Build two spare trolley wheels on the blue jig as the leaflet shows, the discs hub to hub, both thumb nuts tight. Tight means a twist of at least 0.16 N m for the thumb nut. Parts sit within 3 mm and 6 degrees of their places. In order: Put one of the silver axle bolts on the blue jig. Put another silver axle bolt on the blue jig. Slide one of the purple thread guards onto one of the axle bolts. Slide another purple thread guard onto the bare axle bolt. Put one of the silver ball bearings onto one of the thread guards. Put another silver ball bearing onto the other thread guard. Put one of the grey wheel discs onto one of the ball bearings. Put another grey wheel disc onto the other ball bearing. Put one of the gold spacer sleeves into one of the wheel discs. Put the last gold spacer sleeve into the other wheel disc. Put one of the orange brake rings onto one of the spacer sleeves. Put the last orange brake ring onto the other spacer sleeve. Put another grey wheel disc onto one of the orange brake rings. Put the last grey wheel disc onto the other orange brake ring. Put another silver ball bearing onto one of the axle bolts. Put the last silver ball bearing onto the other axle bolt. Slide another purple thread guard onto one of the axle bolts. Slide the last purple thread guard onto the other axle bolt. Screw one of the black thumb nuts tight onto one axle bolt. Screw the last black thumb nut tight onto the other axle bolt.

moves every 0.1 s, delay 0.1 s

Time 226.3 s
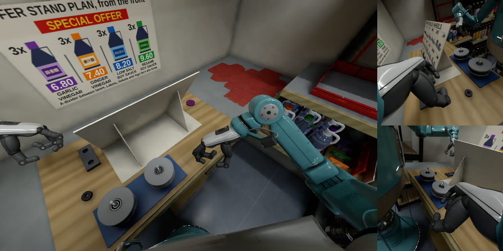C549 R520602296489589455403500523018t517524607i517570607m507543574e596596278 L397592302532588465427500432019t517477607i517430608m506457574e370563234

R547501493500497499500e533487475 L478502520501491501500
R540501494500497499500 L488501511501495501500
R531501495
R518501497
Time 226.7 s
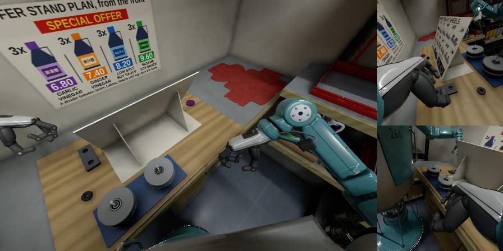C549 R538602294491589455402500519018t517524607i517570607m507543574e610591267 L389593309536588469435500424019t517477607i517430608m506457574e371564240

L500500500
hold
R500500501
B500499501
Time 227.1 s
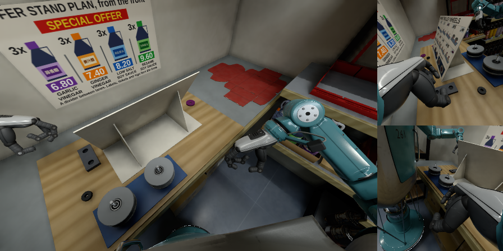C549 R541603293491588454402500519018t517524607i517570607m507543574e613589264 L389593309535588470435500424019t517477607i517430608m506457574e371564240

B501496506
B502490516
B504483528
B506476539
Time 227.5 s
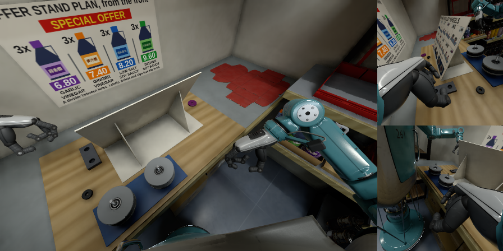C549 R541603293491588454402500519018t517524607i517570607m507543574e613589263 L389593309535588470435500424019t517477607i517430608m506457574e371564241

B508469549
B509464558
B510460565
B511457570
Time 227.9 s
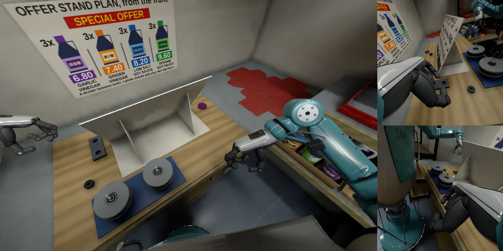C549 R541603293491588454402500519018t517524607i517570607m507543574e612589261 L389593309535589470435500424019t517477607i517430608m506457574e370564242

B513455574
B513454577
B513453577
B513454575
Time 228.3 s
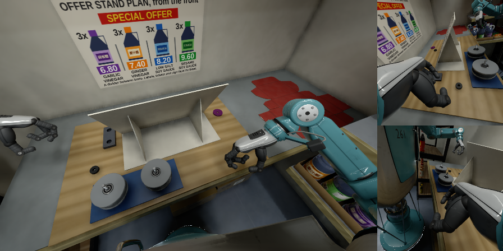C549 R541603293491588454402500519018t517524607i517570607m507543574e612589260 L389593309535589470435500424019t517477607i517430608m506457574e369564243

B512456572
B511460567
B510464560
B508468552
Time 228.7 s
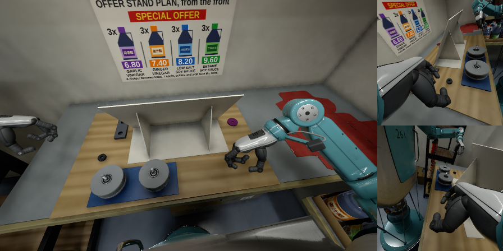C549 R541603293491588454402500519018t517524607i517570607m507543574e612589261 L389592309535589470435500424019t517477607i517430608m506457574e370564242

B506474543
B505480532
B503487521
B501494510
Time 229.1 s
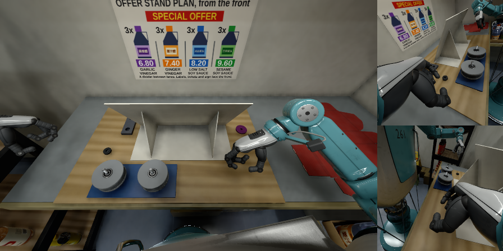C549 R541603293491588454402500519018t517524607i517570607m507543574e612589263 L389593309535589470435500424019t517477607i517430608m506457574e371564240

hold
hold
hold
hold
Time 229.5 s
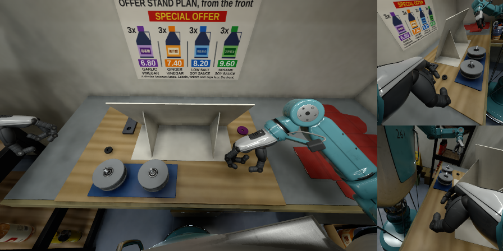C549 R541603293491588454402500519018t517524607i517570607m507543574e613589265 L389593309535589470435500424019t517477607i517430608m506457574e371564240

hold
hold
R503502512t500498500i500501500
R508505525t499497500i499503500
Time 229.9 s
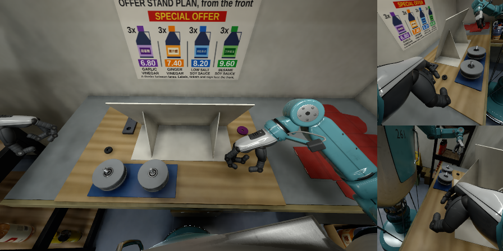C549 R541603294491588454402500519018t517524607i517570607m507543574e613589265 L389593309535589470435500424019t517477607i517430608m506457574e371564240

R513508535500503500500t498493500i499506500
R518510541500507500500t499498500i499502500
R522511543500511500500t499494501i499506501
R524512542501514500500t500497500i500503500
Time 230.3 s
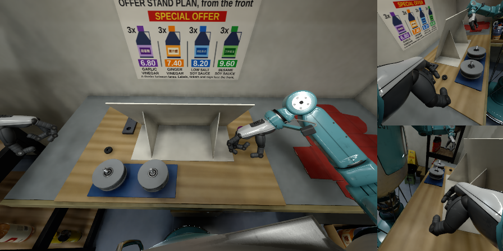C549 R547606309488588454403500526025t516519607i516574608m507543574e611588269 L389593309535589470435500424019t517477607i517430608m506457574e371564240

R526512542501516500500t499492506i499508506
R526512542501516499500t500499500i500501499
R526513541500516499500t499494506i499505506
R526513541500516500500t500495507i500504507
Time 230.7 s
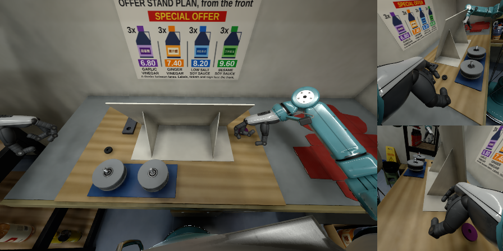C549 R558611327478588458411500546032t516514610i516580610m507543574e611587272 L389593309535589470435500424019t517477607i517430608m506457574e371564240

R525512541501516500500i500505508
R523511543501516499500
R520510545501517499500t500499501
R517508544501516499500
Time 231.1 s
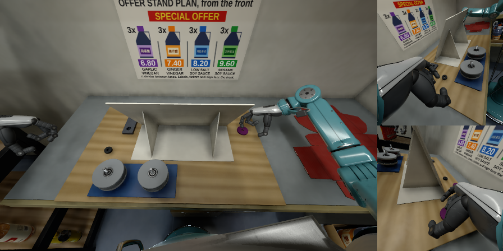C549 R568616345469588464425500566041t515509617i515585618m507543574e608585278 L389593309535589470435500424019t517477607i517430608m506457574e371564240

R511505536501513499500
R505503526501509499500
R502502514
R500500505500502500500
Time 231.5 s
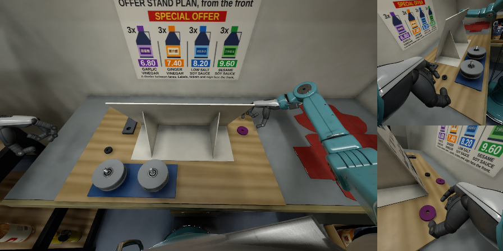C549 R572618359464588470436500577041t515508617i515585618m507543574e604583285 L389593309535589470435500424019t517477607i517430608m506457574e371564240

R500500501500501500500
R500500500
hold
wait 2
R494503495
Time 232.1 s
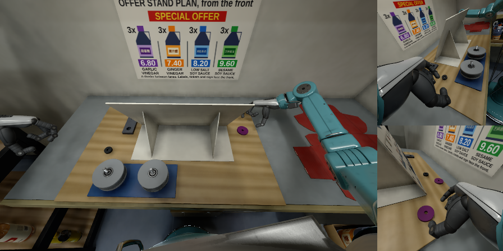C549 R572618359464588470437500578041t515508617i515585618m507543574e603583286 L389593309535589470435500424019t517477607i517430608m506457574e371564240

R488508491
R486514490
R488517491
R491518494
